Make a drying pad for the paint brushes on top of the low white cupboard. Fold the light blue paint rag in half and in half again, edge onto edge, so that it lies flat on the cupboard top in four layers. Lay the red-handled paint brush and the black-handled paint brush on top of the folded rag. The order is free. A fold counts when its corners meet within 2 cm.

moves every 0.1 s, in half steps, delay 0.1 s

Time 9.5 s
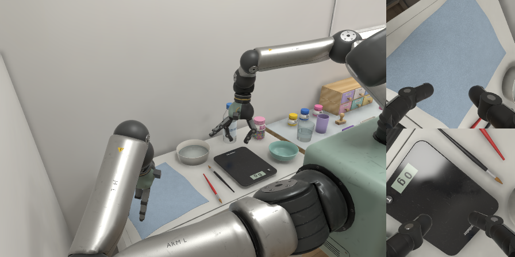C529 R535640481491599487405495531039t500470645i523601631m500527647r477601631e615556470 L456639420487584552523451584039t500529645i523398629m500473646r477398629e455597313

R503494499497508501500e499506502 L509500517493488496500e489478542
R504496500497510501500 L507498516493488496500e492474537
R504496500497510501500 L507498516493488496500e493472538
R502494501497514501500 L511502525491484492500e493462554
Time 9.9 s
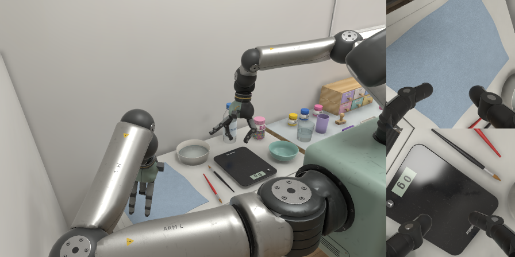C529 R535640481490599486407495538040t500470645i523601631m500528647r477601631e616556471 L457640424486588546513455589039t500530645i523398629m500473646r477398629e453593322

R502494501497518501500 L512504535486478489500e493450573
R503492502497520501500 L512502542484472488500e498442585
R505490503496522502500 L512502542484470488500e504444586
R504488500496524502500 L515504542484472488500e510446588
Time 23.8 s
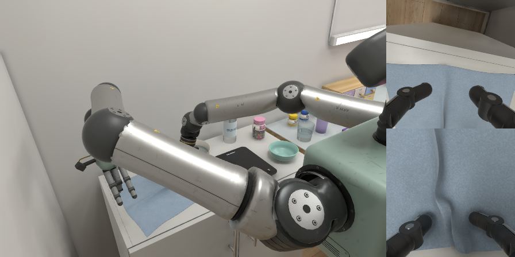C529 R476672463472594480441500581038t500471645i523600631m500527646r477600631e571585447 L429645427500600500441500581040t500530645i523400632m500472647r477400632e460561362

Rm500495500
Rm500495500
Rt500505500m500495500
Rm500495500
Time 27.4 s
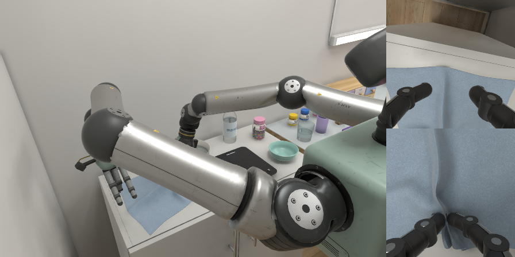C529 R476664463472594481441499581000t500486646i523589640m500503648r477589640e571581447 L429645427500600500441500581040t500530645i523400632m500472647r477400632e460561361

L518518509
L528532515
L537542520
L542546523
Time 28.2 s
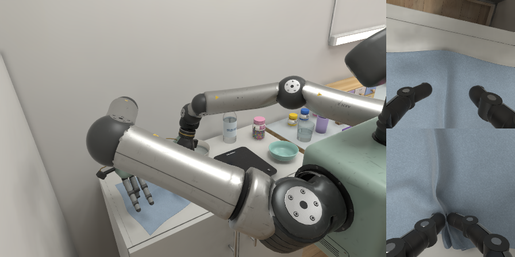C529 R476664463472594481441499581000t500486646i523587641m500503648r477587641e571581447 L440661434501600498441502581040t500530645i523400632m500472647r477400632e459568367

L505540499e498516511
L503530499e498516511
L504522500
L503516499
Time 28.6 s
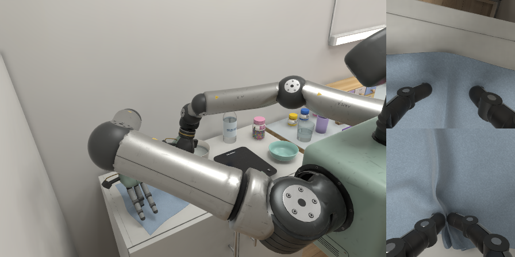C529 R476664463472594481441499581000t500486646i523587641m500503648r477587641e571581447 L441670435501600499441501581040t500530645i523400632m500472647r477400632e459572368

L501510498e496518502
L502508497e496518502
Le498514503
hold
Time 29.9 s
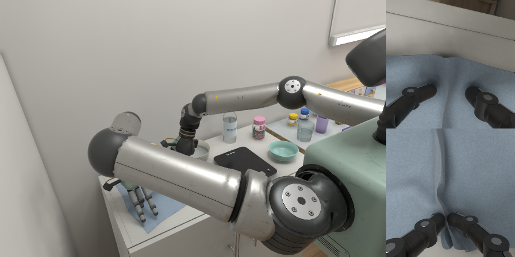C529 R476664463472594481441499581000t500486646i523587641m500503648r477587641e571581447 L441672435500600500441500581029t500525644i523401632m500478646r477401632e458575368

Lt500496501
Lm500504501
Lt500496500m500504500
Lt500495500m500505500
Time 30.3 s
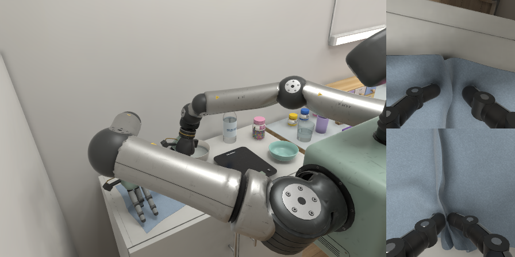C529 R476664463472594481441499581000t500486646i523587641m500504648r477587641e571581447 L441672435500600500441501581022t500521645i523401632m500482647r477401632e458575368

Lt500495500m500505500
L503506495m500504500
Lt500496500m500504500
Lt500496500m500504500
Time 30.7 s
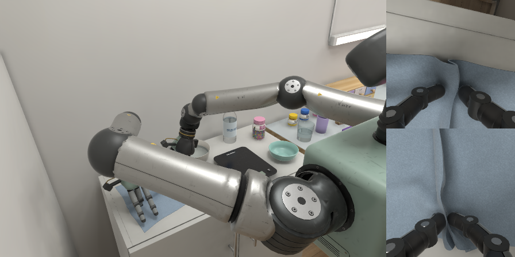C529 R476664463472594481441499581000t500487645i523587641m500504648r477587641e571581447 L441672435500600500441501581012t500517644i523401632m500487646r477401632e458575368

Lm500504500
Lt500496500m500504500
Lt500501500m500505500
Lt500500501m500501500
Lt500493498i500498498m500510496r500498498
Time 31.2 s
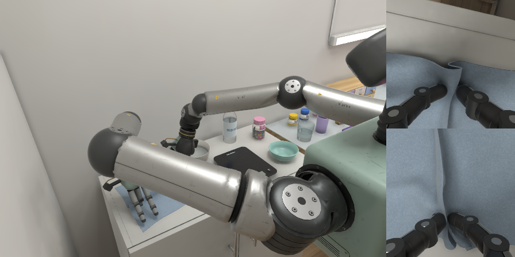C529 R476664463472594481441499581000t500487645i523587641m500504648r477587641e571581447 L441672435500600499441501581009t500515645i523401632m500489647r477401632e458575368

Lt500487495i500501501m500519491r500501501
Lt500483492i500504503m500525486r500504503
Lt500485493i500506504m500521488r500506504
Li500506504m500520489r500506504
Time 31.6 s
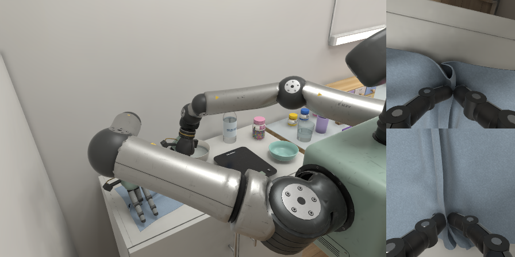C529 R476664463472594481441499581000t500487645i523587641m500504648r477587641e571581447 L441672435500600499441501581000t500512643i523404635m500495644r477404635e458575368

Li500507504r500507504
Li500507504r500507504
Li500507504r500507504
Li500507504r500507504
Li500507504r500507504
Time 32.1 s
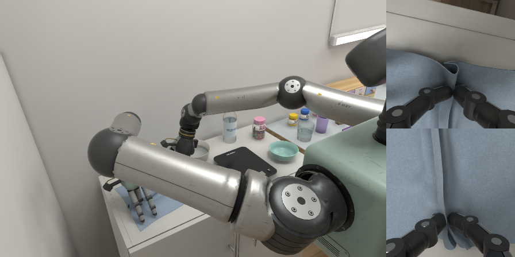C529 R476664463472594481441499581000t500487645i523587641m500504648r477587641e571581447 L441672435500600499441501581000t500512643i523414641m500495644r477414641e458575368

Li500507503r500507503
hold
Li500503501r500503501
hold
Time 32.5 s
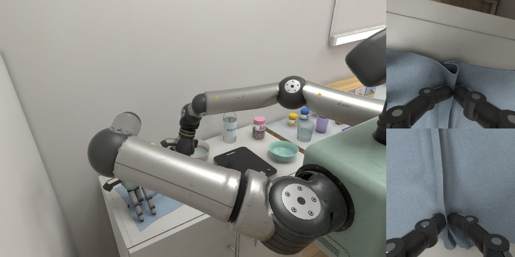C529 R476664463472594481441499581000t500487645i523587641m500504648r477587641e571581447 L441672435500600499441501581000t500512643i523422645m500495644r477422645e458575368

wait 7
L502496497
L502488497
L502476497
L504466498
L503466499
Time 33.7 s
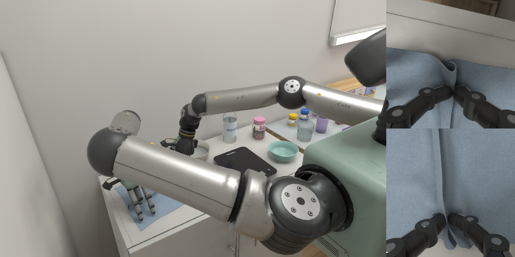C529 R476664463472594481441499581000t500487645i523587641m500504648r477587641e571581447 L441670435501600499441501581000t500512643i523422645m500495644r477422645e458574367

L503474499
L503486499
hold
hold
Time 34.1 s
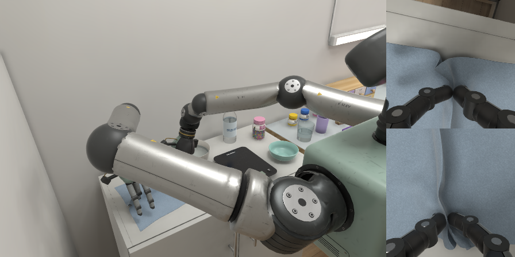C529 R476664463472594481441499581000t500487645i523587641m500504648r477587641e571581447 L441665435501600499441501581000t500512643i523422645m500495644r477422645e458572367

hold
R503490499502500501500 L503488499
R503480499502500504500 L502478501
R503468502504500505500e502494501 L499466502
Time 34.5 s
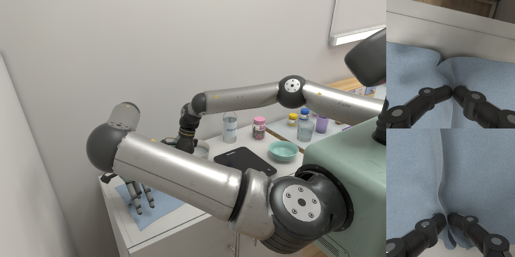C529 R476662464471594481441498581000t500487645i523587641m500504648r477587641e571581447 L441664435501600499441501581000t500512643i523422645m500495644r477422645e458571367

R501456505506500506500e502492501 L497456505
R499446509508500510500e507488504 L494444510
R496442514510500511500e509484505 L490440513
R491442523512500512500e509482505 L485440521
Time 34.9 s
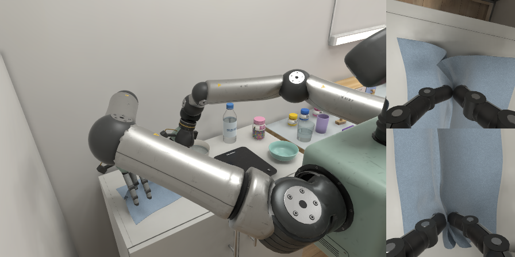C529 R475653465466593486442490581000t500487645i523587641m500504648r477587641e573577449 L439654437501600499441501581000t500512643i523422645m500495644r477422645e460567368

R488446528513500513500e508482502 L482444526e530470546
R486448531514500515500 L478444529e539466556
R484450530514500515500 L478446529
R487452529512500514500e502498501 L479452527
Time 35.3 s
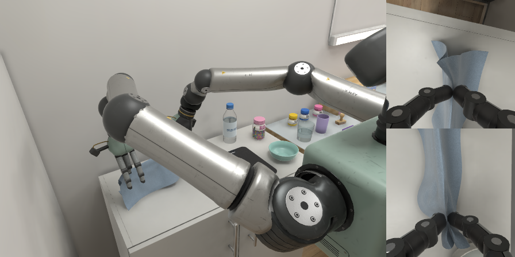C529 R471641472456590495443477579000t500487645i523587641m500504648r477587641e577572451 L435642443501600499441501581000t500512643i523422645m500495644r477422645e466560376

R489458526512500512500 L480460521
R492470521508500510500 L485468517
R496476514507500509500 L491476511
R500486507 L498486503
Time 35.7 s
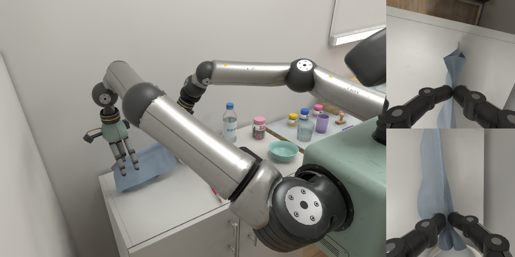C529 R467634477449586501446467577000t500487645i523587641m500504648r477587641e578570451 L431634448501600499441501581000t500512643i523422645m500495644r477422645e473559387

L501494498
hold
hold
hold
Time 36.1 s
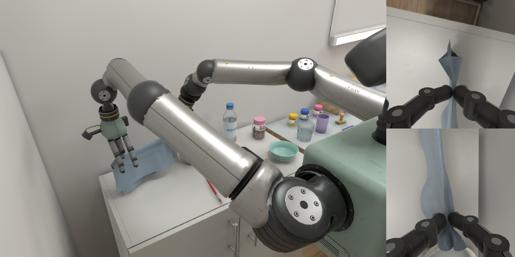C529 R467632478448585502446465577000t500487645i523587641m500504648r477587641e578570452 L430632449501600499441501581000t500512643i523422645m500495644r477422645e475559390

hold
hold
hold
hold
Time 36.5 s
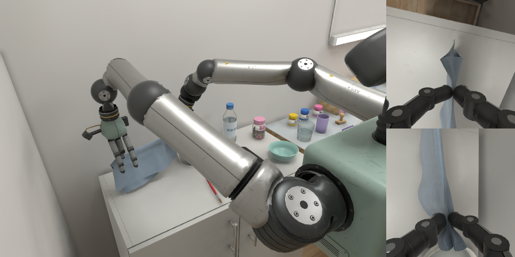C529 R467632478448585502446465577000t500487645i523587641m500504648r477587641e578570452 L430632449501600499441501581000t500512643i523422645m500495644r477422645e475559390

hold
hold
hold
hold
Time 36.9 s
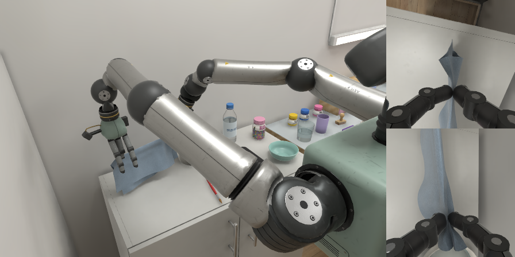C529 R467632478448585502446465577000t500487645i523587641m500504648r477587641e578570452 L430632449501600499441501581000t500512643i523422645m500495644r477422645e475559390

hold
hold
hold
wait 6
R510512495 L507508488
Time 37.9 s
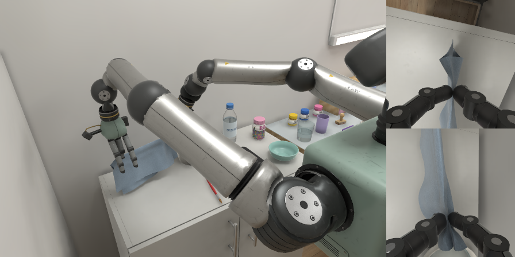C529 R467632478448585502446465577000t500487645i523587641m500504648r477587641e578570452 L430632449501600499441501581000t500512643i523422645m500495644r477422645e475559390

R513526489 L513516482
R516538484 L515520479
R520544479499500497500 L517522475e478498463
R523546474e510530522 L520524475
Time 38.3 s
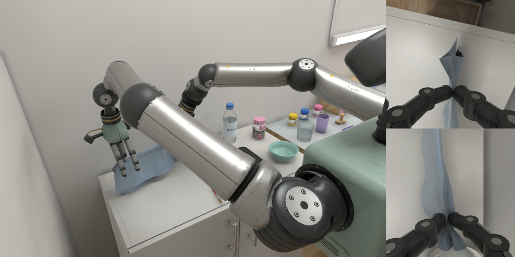C529 R468637476448585502446465577000t500487645i523587641m500504648r477587641e581571455 L432635446501600499441501581000t500512643i523422645m500495644r477422645e472559384

R526542472498500496500 L522522471
R530534466 L525518471
R533524461498500496500 L525514466
R531516465498500496500 L528512461
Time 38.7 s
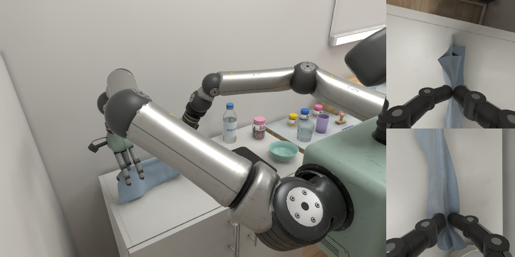C529 R472646470449586502445467577000t500487645i523587641m500504648r477587641e584575460 L436640441501600499441501581000t500512643i523422645m500495644r477422645e467558375

R526510472497500498500 L533512457
R527512470496500495500 L534514455
R531514465494500494500 L532516454
R531518460494500494500 L531518456
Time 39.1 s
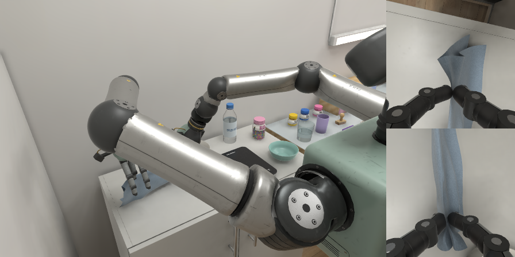C529 R478649463451587500445470578000t500487645i523587641m500504648r477587641e588576464 L442643433501600499441501581000t500512643i523422645m500495644r477422645e462559363

R533520461495500492500e504506505 L533522457
R532526463493500491500e503502502 L532528459
R531528465493500491500e501510503 L531530460
R530528466493500491500e496516502 L529532464
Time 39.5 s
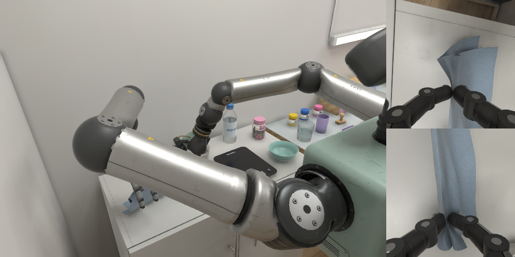C529 R483653455455589496444475579000t500487645i523587641m500504648r477587641e590577465 L448649424500600499441501581000t500512643i523422645m500495644r477422645e458562353

R530528466492500490500e499514502 L529534464
R526528469493500491500 L526534464e491518472
R525528471493500491500 L526536464e492518474
R524528472492500493500 L525538466e491520476
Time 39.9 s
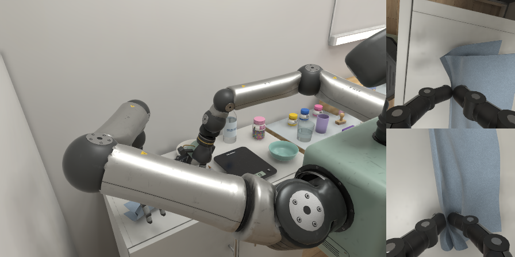C529 R488660448461592492442482580000t500487645i523587641m500504648r477587641e590580466 L453656417501600499441501581000t500512643i523422645m500495644r477422645e456566346

R523532474492500493500 L523542470e492524479
R521530477495500492500 L520538475e493522484
R520526479495500492500 L519534476e495516485
R518518483 L516524482e496514491
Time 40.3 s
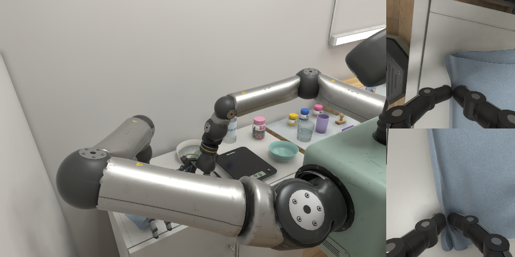C529 R492666442465593488442489581000t500487645i523587641m500504648r477587641e589583466 L458665410501600499441501581000t500512643i523422645m500495644r477422645e454571342

R514514488498500496500 L513518487
R509508493 L510510492
hold
R505500499 L504498498
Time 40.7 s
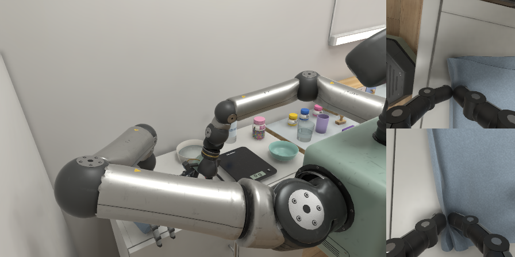C529 R494669440468594486442492581000t500487645i523587641m500504648r477587641e589585466 L460669408501600499441501581000t500512643i523422645m500495644r477422645e454573340

hold
hold
L504498498t500493497i500493497m500511494r500493497
L505498496t500505500i500486493m500494500r500486493
L506496494t500513501i500482489m500482502r500482489
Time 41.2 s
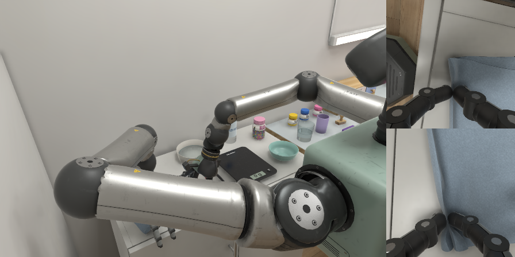C529 R494669440468594486442492581000t500487645i523587641m500504648r477587641e589585466 L460669408501600499441501581000t500512643i523419644m500495644r477419644e454573340

L506494494t500515502m500480503
L504492498500500500500i500487491r500487491
L503490499498500499500t500506501i500492494m500493501r500492494
L500494504497500498500i500494496m500498500r500494496
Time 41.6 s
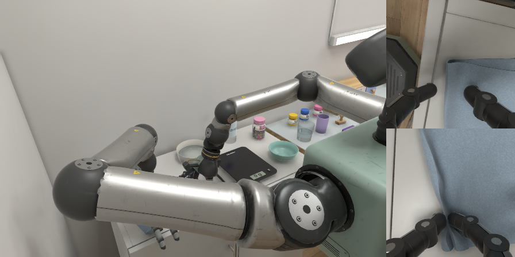C529 R494669440468594486442492581000t500487645i523587641m500504648r477587641e589585466 L460668407501600499441502581031t500525645i523401632m500476647r477401632e454573339

L498496508497500498500
L500498504497500498500
L502498501
Li500498498r500498498
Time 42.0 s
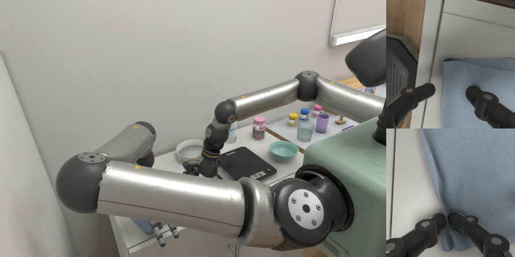C529 R494669440468594486442492581000t500487645i523587641m500504648r477587641e589585466 L460668408503600496441505581033t500526645i523399631m500475647r477399631e454572341

hold
hold
L507502492
L513508487
L511510486
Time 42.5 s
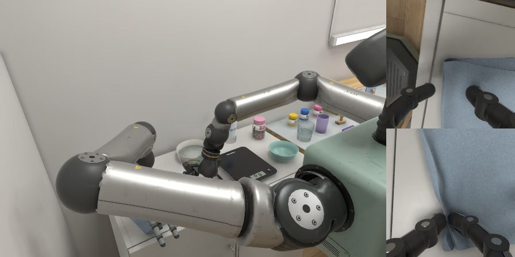C529 R494669440468594486442492581000t500487645i523587641m500504648r477587641e589585466 L460668407503600496441505581033t500526645i523399631m500475647r477399631e454572341

L508510491
L506510494
L504506498
L503502499
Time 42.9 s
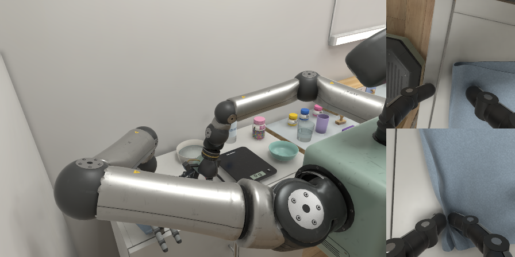C529 R494669440468594486442492581000t500487645i523587641m500504648r477587641e589585466 L461671405503600496441505581033t500526645i523399631m500475647r477399631e454574340

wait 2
L504500498
L505500496
L507500492
L509500489
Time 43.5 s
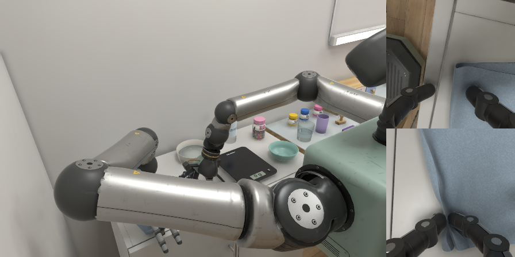C529 R494669440468594486442492581000t500487645i523587641m500504648r477587641e589585466 L462672405502600496441504581033t500526645i523399631m500475647r477399631e454574340

L511500486
L512500484
L512500484
L511500486
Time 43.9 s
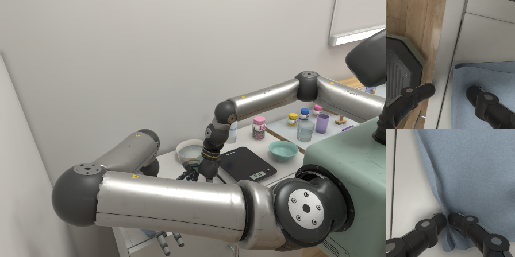C529 R494669440468594486442492581000t500487645i523587641m500504648r477587641e589585466 L463672403502600496441504581033t500526645i523399631m500475647r477399631e453575337

L509500489
L508500491t500500499
hold
hold
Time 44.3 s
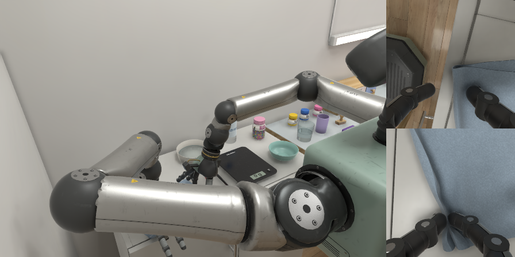C529 R494669440468594486442492581000t500487645i523587641m500504648r477587641e589585466 L465672401502600496441504581033t500526645i523399631m500475647r477399631e453576335

hold
hold
L504488498t500505501m500496500
L503474499500498500500t500509501m500493500e503486499
L498464503502496501500
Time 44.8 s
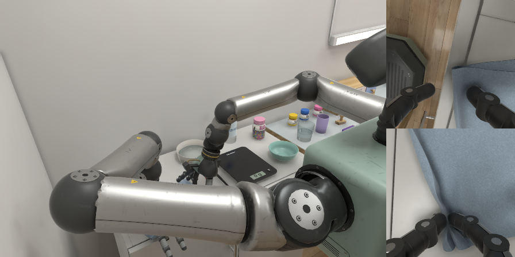C529 R494669440468594486442492581000t500487645i523587641m500504648r477587641e589585466 L465671400503600496441505581035t500527644i523399631m500475647r477399631e453576335

L491464507502492501500t500504500
L480474514500482500500
L469484521502474501500
L463492522501472503500
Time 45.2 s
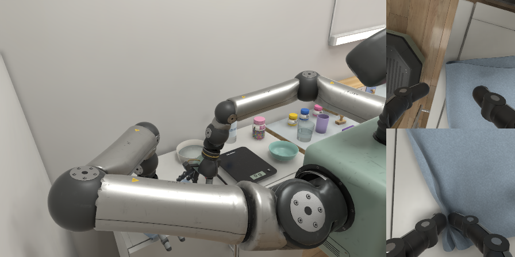C529 R495669440468594486442492581000t500487645i523587641m500504648r477587641e589585466 L462665402503600497435504576047t500534645i523399631m500469647r477399631e454573334

L464494521501472503500
L470494519502474501500
L474494517503478502500
L478494513502484504500
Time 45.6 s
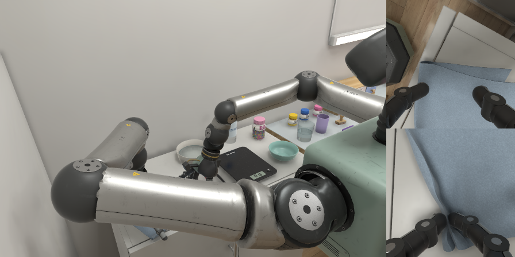C529 R494669440468594486442492581000t500487645i523587641m500504648r477587641e589585466 L455663407502600498421503561047t500533645i523399631m500468647r477399631e454573338

L485494510501488503500
hold
L502498501500498500500
L503498499
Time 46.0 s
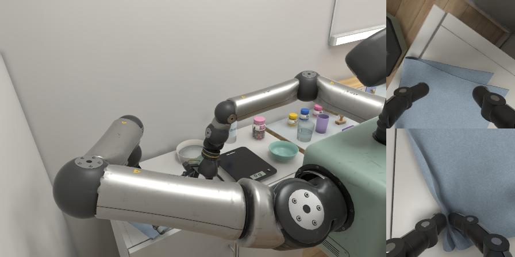C529 R494669440468594486442492581000t500487645i523587641m500504648r477587641e589585466 L451663409501600499416501554047t500533645i523399631m500468647r477399631e454572339

hold
L503500499
L503512499
L501528498e499504509
L500532500
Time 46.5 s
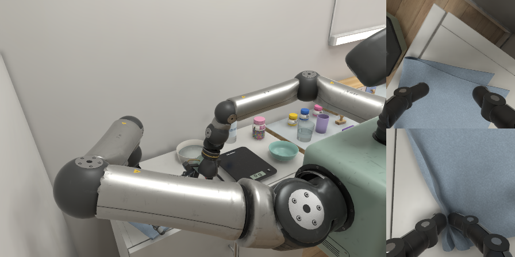C529 R494669440468594486442492581000t500487645i523587641m500504648r477587641e589585466 L451664409501600499415501553047t500533645i523399631m500468647r477399631e454573339

L501528498
L504522498
L504518498
L503510499
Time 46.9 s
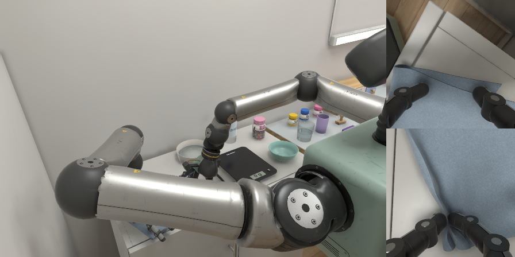C529 R494669440468594486442492581000t500487645i523587641m500504648r477587641e589585466 L451671409501600499415501553047t500533645i523399631m500468647r477399631e454574341

L501506498
hold
hold
Lt500502500m500498500
L504504498500504500500t500507500m500493500
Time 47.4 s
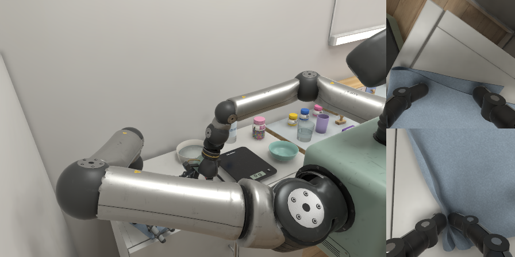C529 R495669440468594486442492581000t500487645i523587641m500504648r477587641e589585466 L451672409501600499415501553048t500533645i523399631m500468646r477399631e453575341

L505504496500506500500t500512500m500489501
L505504496500506500500t500517500m500483501
L505504496499506502500t500519499m500480500
L505504496499506502500t500516499m500480500
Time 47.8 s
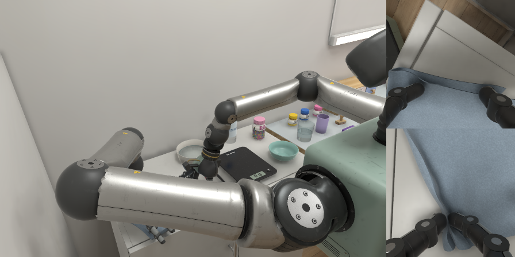C529 R495669440468594486442492581000t500487645i523587641m500504648r477587641e589585466 L451672409501600499418501557064t500543645i523399631m500462646r477399631e453575341

L506504494500506500500m500484500
Lt500499501m500490500
L505502496502504501500t500492501i500499499m500506501r500499499
L507500497t500484501i500501501m500522500r500501501
